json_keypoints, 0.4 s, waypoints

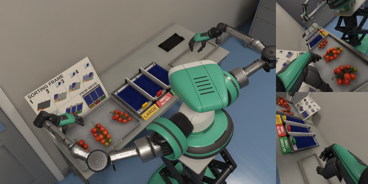R 383 -453 1040, 14 10 -99, 81 57 17, 26, tips 15 26 124, 21 68 125, 4 67 125, -13 68 121, -27 70 109. L 484 444 1008, 0 0 -100, 7 100 0, 96, tips 15 12 123, 21 -106 124, 4 -106 125, -13 -107 122, -28 -104 102. Base. Camera -306 652 2189, 48 -41 -78, -70 -72 -5
{"right": {"points": [366.8, -464.6, 1157.8, 364.6, -465.8, 1035.6, 401.8, -439.6, 1043.4], "thumb": [15.0, 26.2, 124.0], "index": [21.1, 67.6, 125.2], "middle": [3.7, 67.0, 124.9], "ring": [-12.9, 67.8, 121.2], "little": [-27.2, 70.3, 108.8]}, "left": {"points": [483.9, 443.5, 1127.9, 487.7, 501.8, 1008.1, 480.0, 386.1, 1007.7], "thumb": [15.1, 12.0, 123.1], "index": [21.1, -105.7, 124.2], "middle": [4.0, -106.1, 125.3], "ring": [-12.5, -106.9, 121.6], "little": [-28.1, -104.4, 102.2]}, "base": [0.0, 0.0, 0.000]}

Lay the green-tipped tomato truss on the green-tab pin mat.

{"right": {"points": [366.6, -464.1, 1158.0, 364.6, -465.3, 1035.8, 401.9, -439.0, 1043.7], "thumb": [15.1, 26.4, 123.6], "index": [21.1, 67.1, 124.6], "middle": [3.7, 66.5, 124.6], "ring": [-12.9, 68.6, 121.2], "little": [-27.1, 70.8, 108.8]}, "left": {"points": [483.9, 444.1, 1127.6, 486.9, 490.4, 1007.7, 480.8, 398.5, 1007.5], "index": [14.9, -105.7, 124.1], "middle": [6.2, -44.2, 80.1], "ring": [-10.4, -40.4, 77.4], "little": [-20.8, -40.0, 79.5]}}
